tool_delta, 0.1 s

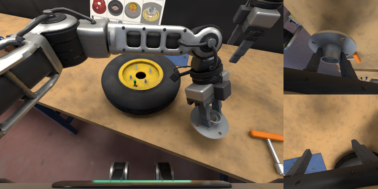R 301 224 348, 0 100 0, -34 0 -94, 96. L 200 309 145, 35 82 -45, 79 0 61, 40. Base. Head 0 54. Camera 407, 0 81 59, 100 0 0

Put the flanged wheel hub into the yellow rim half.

R500500500500500500500 L522493447499499500460 B500500500
